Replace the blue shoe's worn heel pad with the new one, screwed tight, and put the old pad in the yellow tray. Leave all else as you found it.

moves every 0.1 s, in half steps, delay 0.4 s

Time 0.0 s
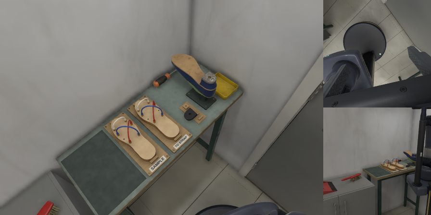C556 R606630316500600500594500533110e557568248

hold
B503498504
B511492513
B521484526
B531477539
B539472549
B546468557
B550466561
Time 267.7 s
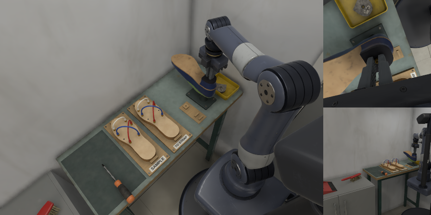C556 R539678403500600500542500409008e561599324

R500500500499578502500
R500500500500578500500
R500500500500578500500
R500500500500560500500
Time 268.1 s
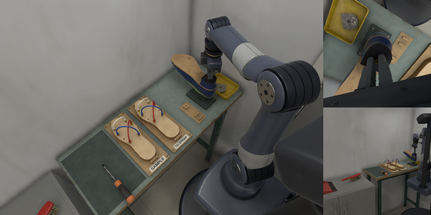C556 R539678403500600500483500402008e561599324

R500500500500528500500
hold
hold
R500500500500500500507
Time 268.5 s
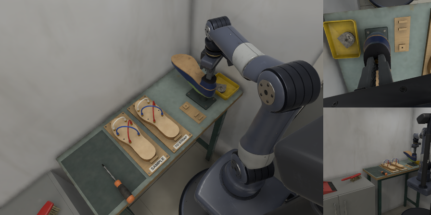C556 R539678403499600500432499427008e561599324

hold
hold
hold
hold
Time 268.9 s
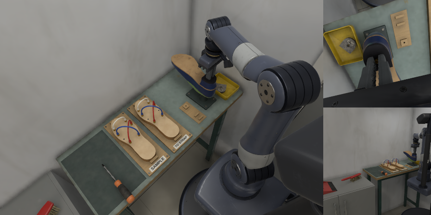C556 R539678403500600500427500432008e561599324

R500500500500474500500
R500500500500426500500
R503498499500392500500
R503498499500384500500
R500500500502380501500
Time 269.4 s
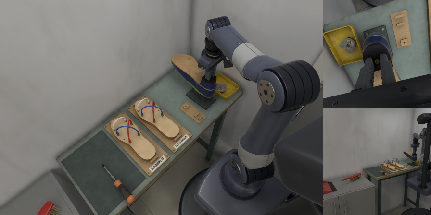C556 R539679403500600500427500432015e561599324

R500500500502382501500
R500500500500382500500
R500500500500384500500
R500500500500382500500
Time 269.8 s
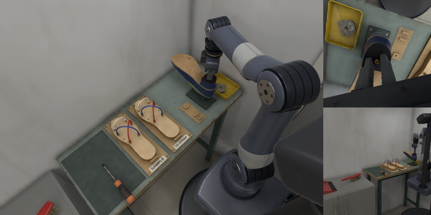C556 R539678403500600500499500400015e561599324

R501498498501380498500
R500498500501380498500
R500500500500384500500
R502500501500384500500
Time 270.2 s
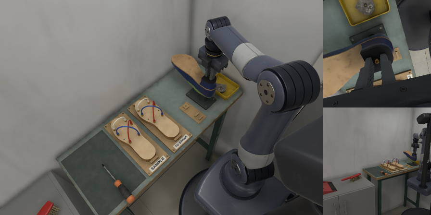C556 R539679403500600500577500437015e561599324

R502500501500382500500
R500500500500406500500
R500500500500456500500
hold
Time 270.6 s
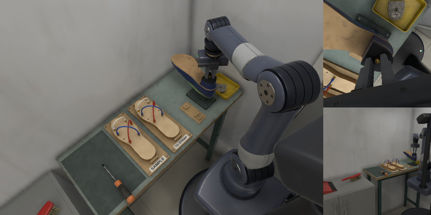C556 R539678403500600500598500521015e561599324

hold
R501500498
hold
hold
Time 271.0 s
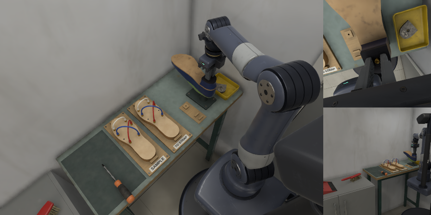C556 R539679403500600500573500568015e561599324

hold
R500498500500500500496
hold
R500500500500500500496
R500500500500500500497
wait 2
